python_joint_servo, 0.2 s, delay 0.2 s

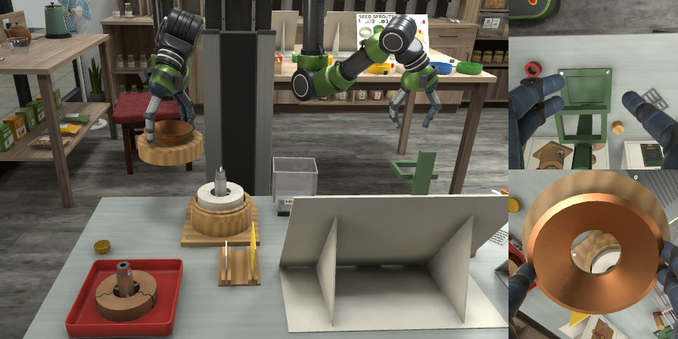R joints -16 -3 134 -31 -102 -144, 430 -177 998, 0 0 -100, -82 57 0, 112, tips 0 -64 146, 12 66 147, -12 65 147. L joints 32 -4 133 -30 -99 -143, 345 453 983, 0 0 -100, 13 99 0, 55, tips 0 37 145, 12 -35 146, -12 -36 146. Torso joints 656. Base. Camera 1419 -36 1356, -90 6 -43, 6 100 1
right.servo_j([-0.282, -0.044, 2.344, -0.534, -1.780, -2.506])
right.gripper.move(0.112)
right.move_thumb(0.000, -0.064, 0.146)
right.move_index(0.012, 0.066, 0.147)
right.move_middle(-0.012, 0.065, 0.147)
left.servo_j([0.566, -0.073, 2.320, -0.525, -1.728, -2.488])
left.gripper.move(0.055)
left.move_thumb(0.000, 0.037, 0.145)
left.move_index(0.012, -0.035, 0.146)
left.move_middle(-0.012, -0.036, 0.146)
torso.move(0.656)
base.move(0.000, 0.000, 0.000)

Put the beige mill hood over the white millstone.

right.servo_j([-0.455, 0.053, 2.238, -0.607, -1.833, -2.411])
right.gripper.move(0.097)
right.move_thumb(0.000, -0.036, 0.148)
right.move_index(0.012, 0.044, 0.150)
right.move_middle(-0.012, 0.043, 0.150)
left.servo_j([0.567, -0.073, 2.320, -0.524, -1.728, -2.488])
left.move_index(0.012, -0.036, 0.146)
left.move_middle(-0.012, -0.035, 0.147)
